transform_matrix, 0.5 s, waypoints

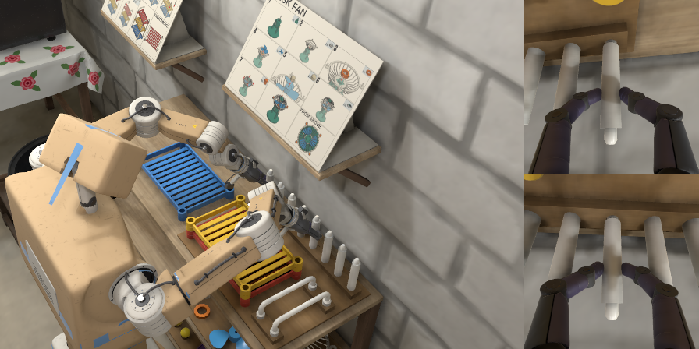R 635 -136 107, 67 0 -74, 1 100 0, 17, tips 0 -16 145, 0 17 146. L 638 103 109, 67 -6 -74, 10 100 0, 16, tips 0 16 145, 0 -17 146. Base. Camera -285 -1078 1528, 44 58 -68, 82 -57 4
right matrix: -0.744 0.008 0.668 0.635 0.006 1.000 -0.005 -0.136 -0.668 0.000 -0.744 0.107; gripper: 0.017; thumb: 0.000 -0.016 0.145; index: 0.000 0.017 0.146
left matrix: -0.739 0.097 0.666 0.638 0.072 0.995 -0.064 0.103 -0.669 0.000 -0.743 0.109; gripper: 0.016; thumb: 0.000 0.016 0.145; index: 0.000 -0.017 0.146
base: 0.000 0.000 0.000

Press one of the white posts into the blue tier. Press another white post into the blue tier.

right matrix: -0.743 -0.044 0.668 0.595 -0.032 0.999 0.031 -0.116 -0.669 0.002 -0.744 0.159; gripper: 0.002; thumb: 0.000 0.013 0.128; index: 0.000 -0.025 0.118
left matrix: -0.738 0.107 0.667 0.594 0.079 0.994 -0.071 0.156 -0.670 0.001 -0.742 0.160; gripper: 0.002; thumb: 0.000 -0.012 0.129; index: 0.000 0.025 0.118
